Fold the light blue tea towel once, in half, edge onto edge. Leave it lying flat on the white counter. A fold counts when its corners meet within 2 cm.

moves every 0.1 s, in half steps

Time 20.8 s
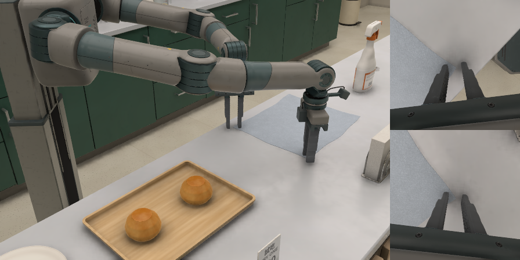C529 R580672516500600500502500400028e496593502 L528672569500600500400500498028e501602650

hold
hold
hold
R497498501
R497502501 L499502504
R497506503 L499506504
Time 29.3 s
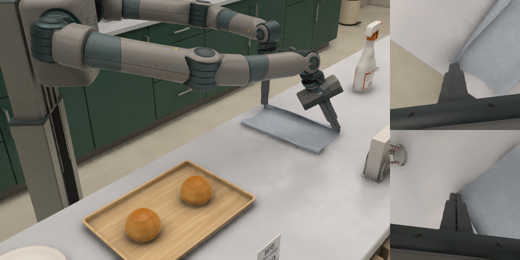C529 R611667551548588503412548499000e499597517 L559666601500600500502500400000e502596665

hold
hold
R495496496 L496496499
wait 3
L497498501
hold
hold
R492490497 L493490496
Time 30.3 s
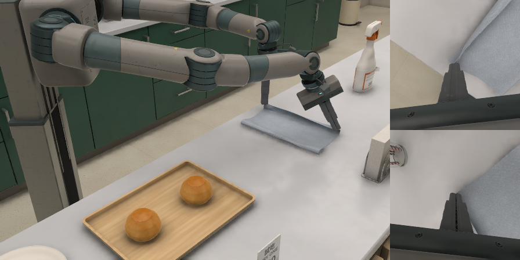C529 R611666550548588503412548499000e499597517 L559666601500600500502500400000e502596665

R487480494 L491482490
R478464484 L483464482
R469450479 L477450473
R462436470 L470434464
R455426466 L464426456
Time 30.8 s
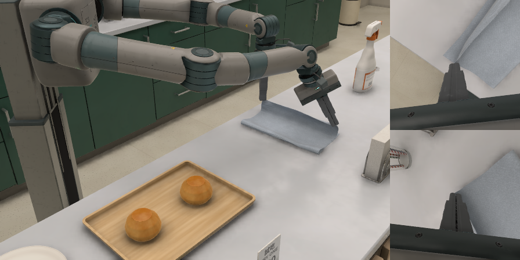C529 R607659547548587503413549499000e498593507 L556659597500600500502500400000e502593664

R450420460 L459418452
R449416457 L454416449
R446420454 L450418447
R444422452 L448420447
R441426449 L446424446
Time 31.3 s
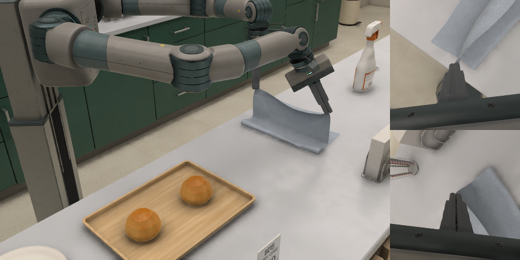C529 R597644538549587503413549499000e492586490 L547643586500600500502500400000e503584659

R443430445 L443426445
R439436442 L438434441
R434448438 L434444438e500462456
R431468435 L432468433e500464451
R432492433 L432490433e498476455
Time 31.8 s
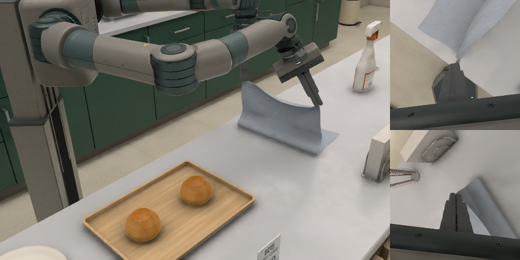C529 R585632526549587503413549499000e483580473 L535631574500600500502500400000e503576652

R438514439 L436514438
R448526449 L445524450
R461528466 L460528463
R474522477 L470522475
R483512488 L484512486500500500500
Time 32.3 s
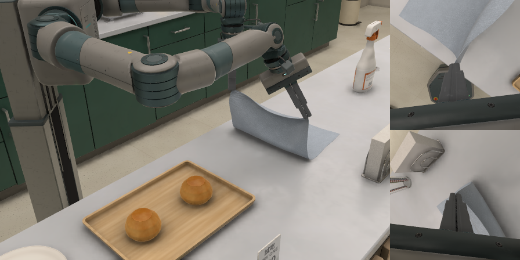C529 R576635516549587503413549499000e474582462 L525634564500600500502500400000e503577645

hold
L496500501
hold
L497498503
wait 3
R500496506 L499498504
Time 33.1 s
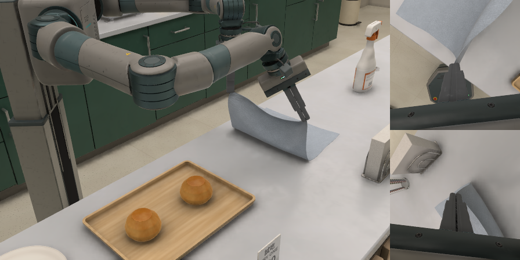C529 R574637514548588503412548499000e473582461 L524635562500600500502500400000e503577644

hold
L498498506
hold
R497498503
hold
hold
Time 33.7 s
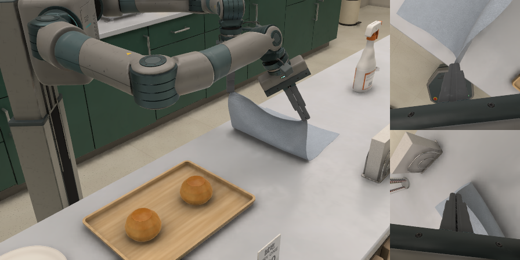C529 R574637515548588503412548499000e474582462 L524635563500600500502500400000e503578645

R508496509 L505496510
R519496519502500501500 L513496523
R537496536 L530498542
R550500546 L542502558
R561506558 L552508570498500499500
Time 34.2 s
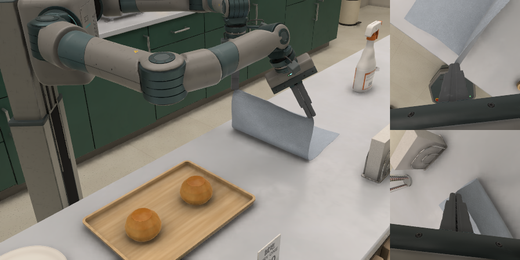C529 R581637520548588504412548499000e478582467 L529636569500600500502500400000e503577649

R564514562 L557518574
R563526563 L558530572
R559538562 L555540569
R554550558 L552552564
R551558555 L550562559
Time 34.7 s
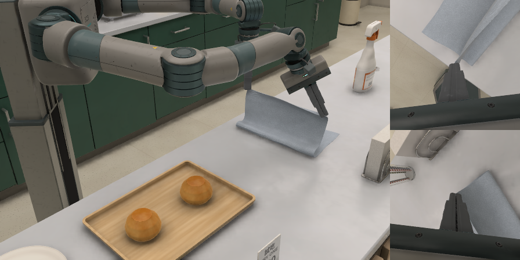C529 R594644533547588504412547499000e489585483 L542643583500600499501499400000e503581659

R546564551 L545568553
R543568548 L544572551
R540566545 L538572549
R536562544 L536566544
R532552538 L532558538
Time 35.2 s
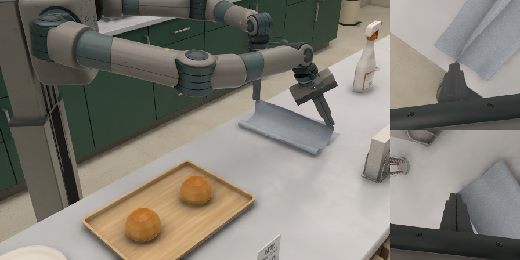C529 R603658542547588504412547499000e495592498 L551658592500600499501499400000e503589663

R525544532 L525546532
R518532521 L517534525
R512520515 L511522516
R506510508 L507512511
hold
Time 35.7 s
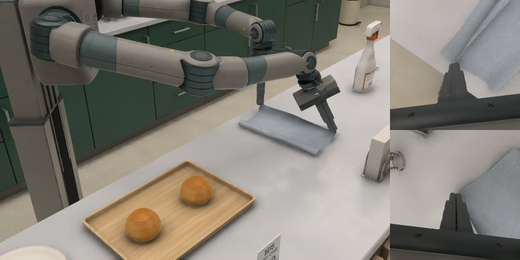C529 R607664546548588504412548499000e497596507 L554664596500600499501499400000e502593664

R497500501
hold
hold
R503502505498500499500 L502504507
R509506511497500497500 L508510513501498503500
R514510520 L514512520
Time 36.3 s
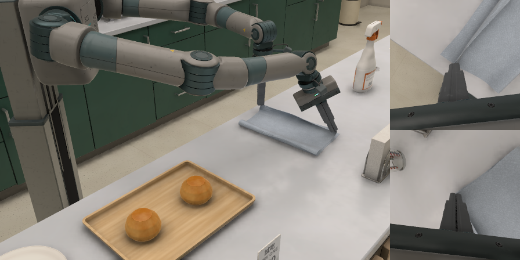C529 R608665546548588504412548499000e498596509 L555665597500600500502500400000e502593664

R516508522 L516512522
R514504520 L516508522500500500500
R511500516 L513504519
R507498511 L508500513
hold
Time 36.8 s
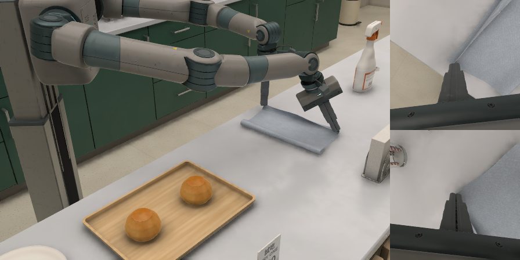C529 R611667550549587503413549499000e499597516 L559667601499600500502500400000e502594665

hold
hold
hold
R491486495 L493486496
R483472488500502500500 L487472489501500498500
R472450476 L477448475
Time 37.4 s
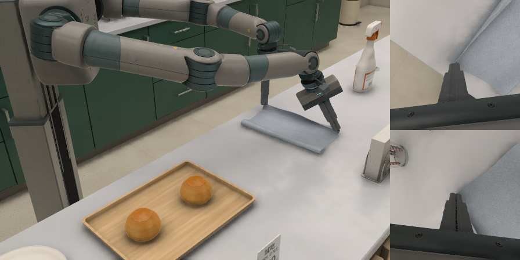C529 R611665550549587503413549499000e499596515 L559666600500600500502500400000e502593665

R460432468 L467428466
R453416457 L458414454
R448408453 L454408449
R445408450 L448408447
R442410447 L447408444
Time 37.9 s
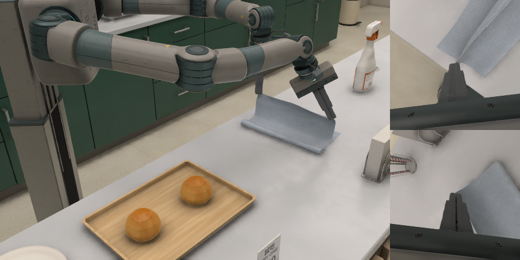C529 R602650542549587503413549499000e495588497 L551650592501600500502500400000e503585663

R439414444 L443412443
R438418439 L440416440
R435426436 L437422437
R432434433 L432434433
R427460429 L428458431
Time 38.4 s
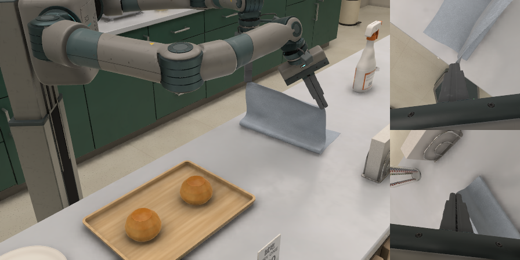C529 R590634529549587503413549499000e486581478 L539633579501600500502500400000e503576656

R426484431 L426484431
R438506441 L438504441
R456516460 L455514458
R483518488 L483516488
R508516513 L508516515
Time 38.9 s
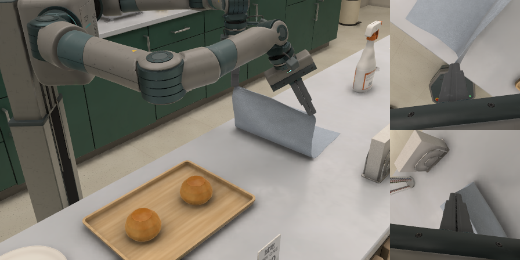C529 R579634518549587503413549499000e477581466 L528633568500600500502500400000e503576649

R530518536499500502500 L530520542
R547520549 L545524560
R555526556 L554530567
R556532559 L555536567
R552538558 L553544562
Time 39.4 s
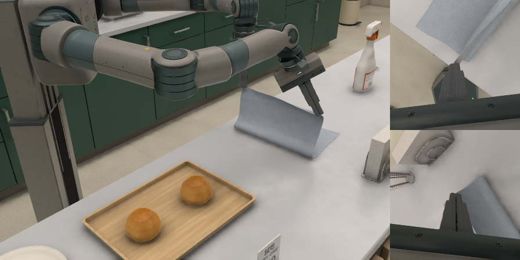C529 R587639525548588503412548499000e485584477 L536638576500600500502500400000e503579656

R549544555 L552550560
R546550551 L549556556
R545558549 L547562556
R541562548 L543566553
R540564545 L542570550
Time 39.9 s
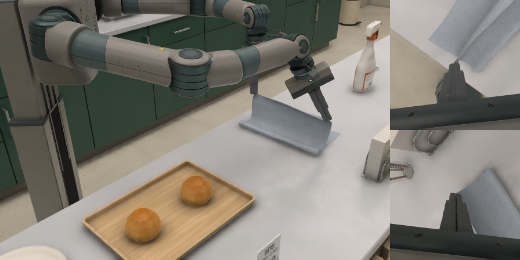C529 R598650536548588503412548499000e492589491 L547649588500600500502500400000e503585662

R536562544 L540566545
R533556541 L535562541
R528546535 L530554537
R524538529 L523544531
R518526523 L517532525
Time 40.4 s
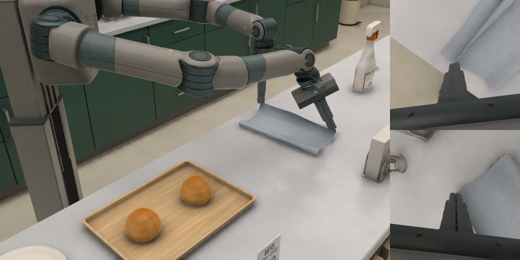C529 R606663545548588503412548499000e497595505 L555664597500600500502500400000e502592664

R511518516 L513520517
L507512511
R501504504
R497500501 L497500501
hold
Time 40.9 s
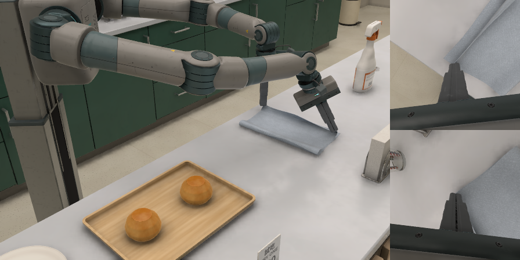C529 R608666547548588503412548499000e498597509 L558667599500600500502500400000e502593664

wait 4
R496496499
hold
hold
hold
R501498504500498500500 L503500505
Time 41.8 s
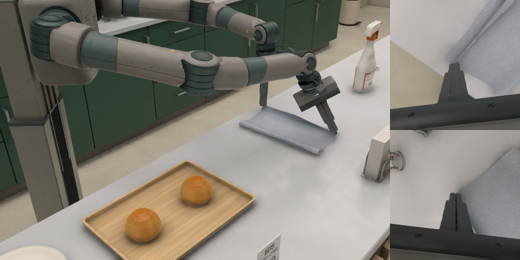C529 R608665546548588503412548499000e498597509 L558667599500600500502500400000e502593664

R503500509 L507500511499500502500
R504500512 L509502511
R503502509 L509500511
R500500506 L504500508
hold
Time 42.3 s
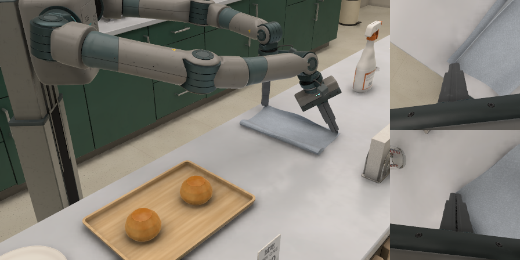C529 R609666548548588503412548499000e498597512 L560667601499600499502499400000e502593664

hold
hold
R497496501500500500525 L497498501500500500526
hold
hold
hold
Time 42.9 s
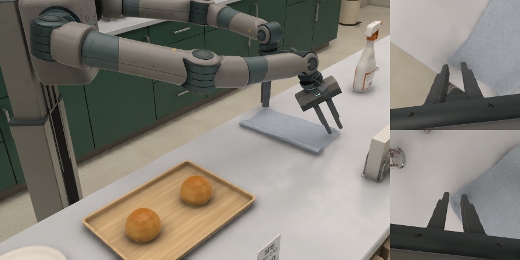C529 R609666548548588503412548499026e498597512 L560667601499600499502499400026e502593664

R496490501 L497490501
R494476500 L496476501
R487452500500500500520 L491454503501500498519
R477428501 L478428508
R460408499500500500540 L462410513500500500537
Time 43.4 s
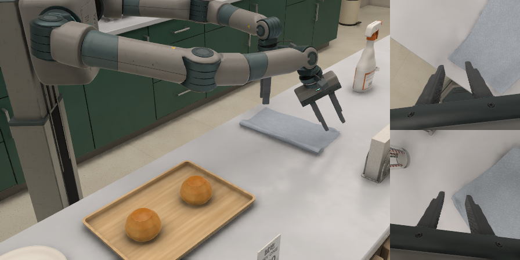C529 R608660548548588503412548499046e498594509 L559661601500600500502500400045e502590666

R440402497500500500535 L443402519
R425410496500500500536 L429412523500500500535
R420426494 L424426525
R432448494 L436448521
R457472496 L459470514
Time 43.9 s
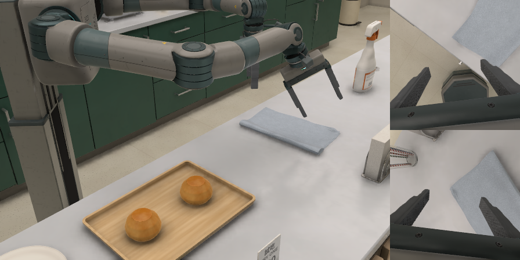C529 R595643547549587503413549499110e494585493 L546645605501600500502500400110e501582678

hold
hold
hold
hold
hold
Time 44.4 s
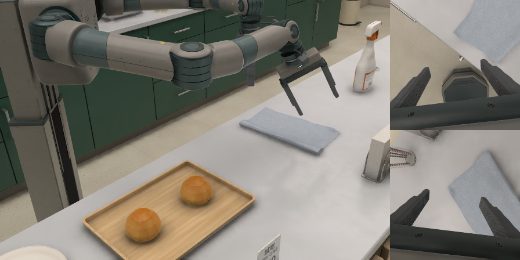C529 R593643547548588503412548499110e493585492 L544643606500600500502500400110e501582679

hold
hold
L498498499
hold
hold
